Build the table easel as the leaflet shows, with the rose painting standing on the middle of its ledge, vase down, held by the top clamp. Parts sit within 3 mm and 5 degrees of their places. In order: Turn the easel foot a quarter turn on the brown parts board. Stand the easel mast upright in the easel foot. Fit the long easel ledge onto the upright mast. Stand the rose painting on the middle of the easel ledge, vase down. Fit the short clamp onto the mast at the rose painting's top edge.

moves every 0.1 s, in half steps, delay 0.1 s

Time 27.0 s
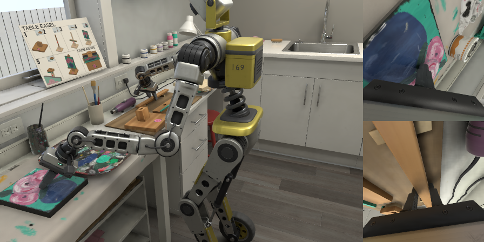C524 R452650679522587545410500543027e509581653 L378647457436574481429433479000e484619476

R497466497501502502500 L516510494
R494452490498506507500 L531512487
R490444479496510514500 L544512481
R483442462495518522500 L557512475e550510491
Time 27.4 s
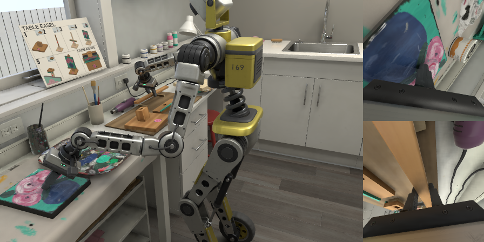C524 R451642677520588544411497546027e510578656 L382647456435573481430432479000e487619475

R479446447492524531500 L563512472
R477450436487528534500 L565512471
R479454429487532537500 L566512470
R482454426487532537500 L566512470
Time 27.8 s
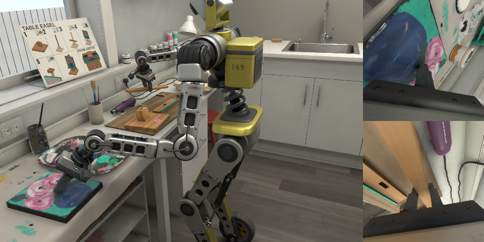C524 R446629663503594533427479565027e515575661 L396647449435573481430432479000e502621471

R485452424484532537500 L568512471
R488448424484532537500 L566512473e556500495
R489444423486532536500 L559512474
R489440423487532537500e503512497 L547508478
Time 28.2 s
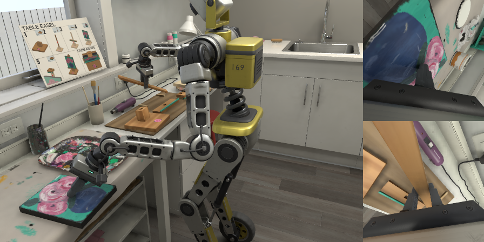C524 R443617646482595524453470583027e518576662 L409647444435573482430432479000e514621469

R488438421487532537500e496514493 L535500483
R486438422488532539500 L522484489499498498500
R483438425490532540500 L509464492497498503500
R483440428488532539500e474490485 L501444483491496508500
